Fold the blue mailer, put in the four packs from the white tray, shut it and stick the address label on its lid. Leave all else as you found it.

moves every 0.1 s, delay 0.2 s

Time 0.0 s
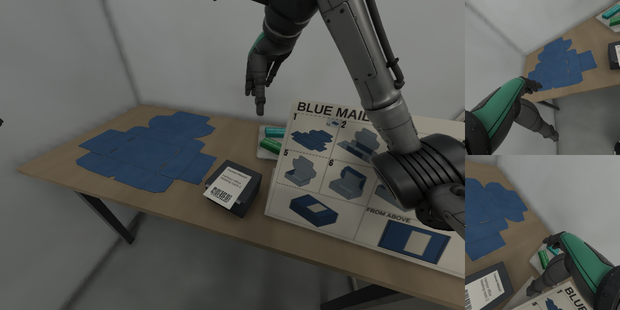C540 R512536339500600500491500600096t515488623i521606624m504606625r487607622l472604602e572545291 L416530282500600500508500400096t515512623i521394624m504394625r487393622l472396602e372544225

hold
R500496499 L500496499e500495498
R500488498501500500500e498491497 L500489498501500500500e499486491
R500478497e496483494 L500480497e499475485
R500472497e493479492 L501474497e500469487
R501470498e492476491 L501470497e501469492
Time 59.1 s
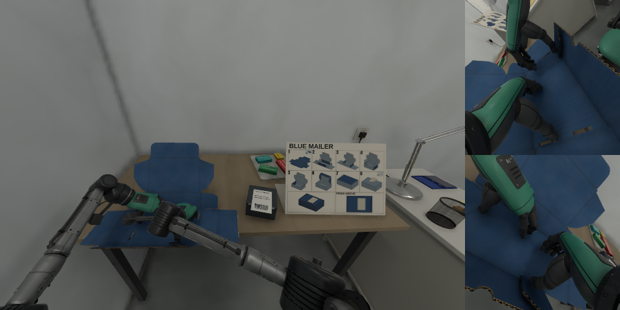C530 R458629341498600503498497600063t515505624i521582625m504582626r487583621l472585609e541590284 L424635350501599512401503489096t514511623i521397625m503396624r487395621l473399604e412592263

R555499519493495505500t499504500e552502499
R553500521492495505500t499507500i500496500m500496500r500496500l500496500e546499498
R545499531491495505500t499511500i500495500m500495500r500495500l500495500
R534500543491495504500t500511500i500495500m500495500r500495500
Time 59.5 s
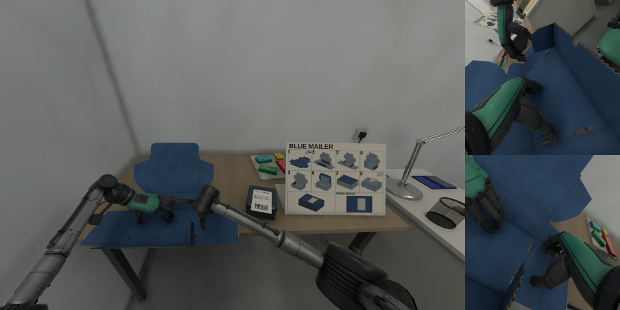C530 R479627349491600496492503600059t515508624i521581625m504581626r487582621l472583609e561590285 L424635349501599512401503489096t514511623i521397625m504396624r487395621l473399604e411592263

R519505548491496504500t500504500i500495500m500495500r500495500l500495500
R504511545491497505500t500504500r500496500
R484509528494498504500t500503500
R469502509t501514498i500494499m500496499
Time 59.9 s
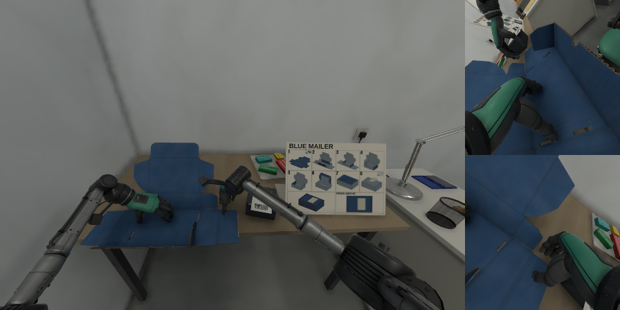C530 R491628364485597483485515598043t515518625i521575625m504575626r487576621l472577609e560585289 L423635349501599512401503489096t514511623i521397625m504396624r487395621l473399604e411592263

R469492487501500500500t500501500i500499500m500499500
R478486474503501499500
R479487468505503498500
R471492470507504496500i501501500e497506496
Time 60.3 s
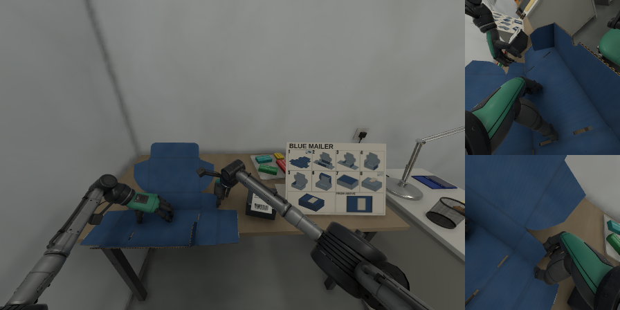C530 R482627365483597480484517597033t515525624i521572625m504572625r487574621l472576609e554584290 L424635349501599512401503489096t514511623i521397625m504396624r487395621l473399604e411592263

R461500476508504494500i501500500
R457506484509504492500
R457514494509506492500
R459519503509507492500e455489500
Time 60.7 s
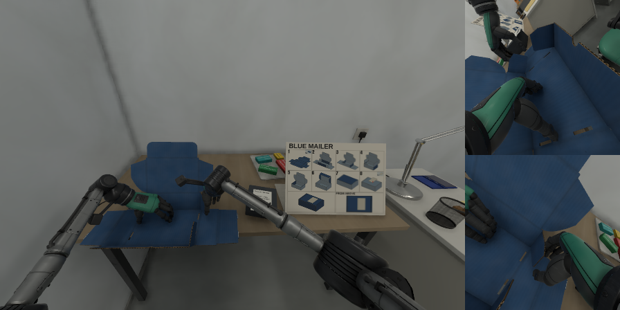C530 R470623354488599491490508599038t515520625i521574625m504573625r487574621l472576609e549586289 L423635349501599512401503489096t514512623i521397625m504396624r487395621l473399604e411592263

R466522511507505493500e459481503
R475520517506502495500e466478504
R487514514504501497500e480485502
hold
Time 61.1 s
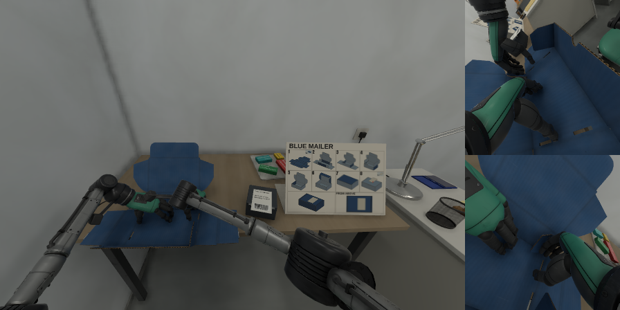C530 R457630355498600503498497600038t515520625i521573625m504573625r487574621l472576609e533580290 L424635349501599512401503489096t514511623i521397625m504396624r487395621l473399604e411592263

Rm500501500
R502500501
R512491494497498503500e527498509
R525482486494496506500e549499513
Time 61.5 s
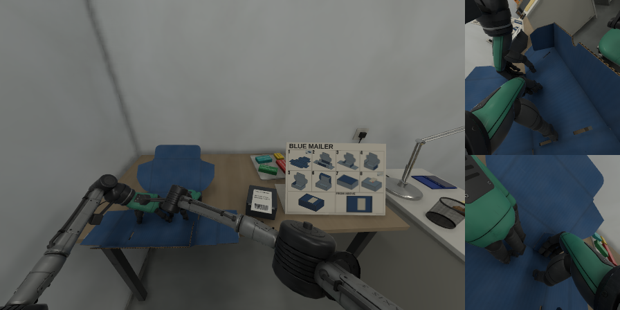C530 R455632357499600506498494600038t515520625i521573625m504573625r487574621l472576609e531578290 L424635349501599512401503489096t514511623i521397625m504396624r487395621l473399604e411592263

R537481488494495507500e562502510
R542487493497494507500t500497500i500503500m500503500r500503500l500502500
R544495491502496506500t500493500i500508500m500507500r500507500l501507500
R542501482505498503500t500498500i500502500m500502500r500502500l500502500
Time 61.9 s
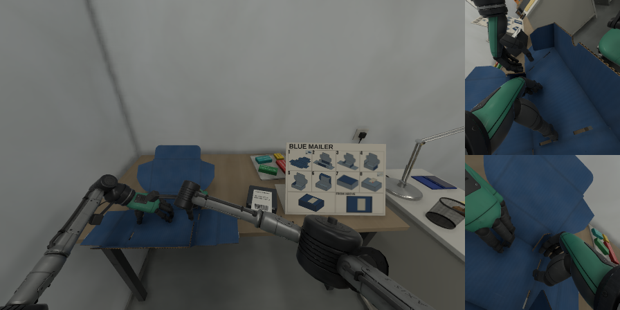C530 R465625352491600501493499600038t515520625i521573625m504574625r487574621l472576609e552579293 L423635349501599512401503489096t514511623i521397625m503396624r487395621l473399604e411592263

R537506469507501500500t500494500i500505500m500505500r500505500l500506500
R530507460508502498500t500498500i500501500m500501500r500502500l500501500
R524508453507501496500t500492500i500507500m500508500r500508500l500507500e531508484
R519508450506500495500t500499500i500501500m500501500r500501500l500502500e524506485
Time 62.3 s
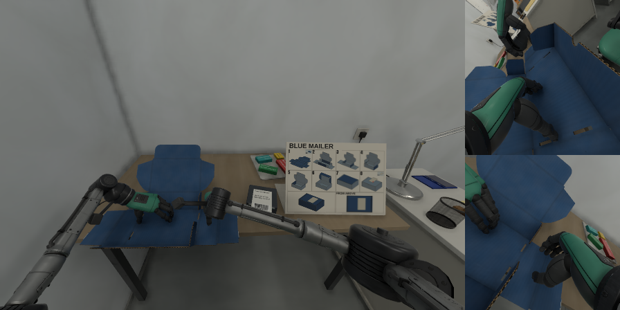C530 R481625343488599509492490599049t515515625i521579625m504579626r487579622l472582610e572584287 L423635349501599512401503489096t514511623i521397625m504396624r487395621l473399604e411592263

R517508448505500495500t500494500i500506500m500506500r500506500l500506500e519507485
R516508446505501496500t501498500i500502500m500502500r500501500l500501500e516509485
R515509446505501496500t501493500i500508500m500508500r500507500l501505499e512510485
R513509450504500496500t500489500i500511500m500511500r500511500l500508497e508511486
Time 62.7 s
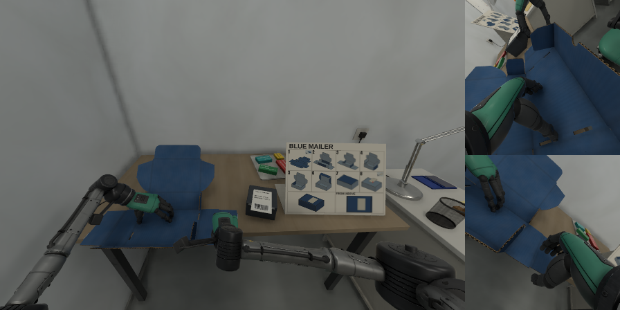C530 R489627323493598519491481598059t514510625i521584625m504584626r487585622l472588609e581587281 L424635349501599512401503489096t514511623i521397625m504396624r487395621l473399604e411592263

R508507468502500497500t500484500i500515500m500515500r500513500l500512495e504507491
R503504488t500482498i500517498m500517499r500513500l500513493
Rt500483495i500517495m500518496r500517496l500514492
Rt500483493i500517492m500515494r500518494l500516490
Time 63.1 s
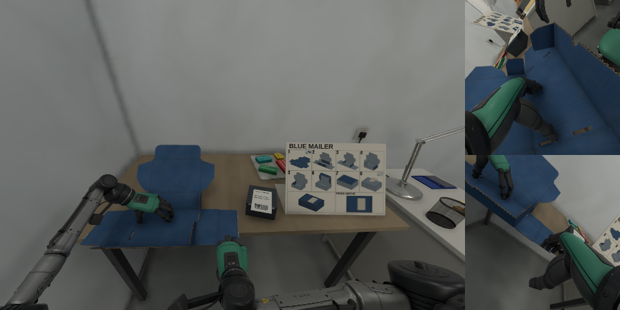C530 R494629306496597525491475596088t515495625i521598626m504598626r487597622l473595607e584589278 L424635350501599512401503489096t514511623i521397625m503396624r487395621l473399604e411592263

Rt502482490i500517489m500514491r500517491l499517488
Rt500486491i500513491m500512492
R499502502t498492494m500510493r500509494
R499502502500500499500t499497497r500506496l499505496
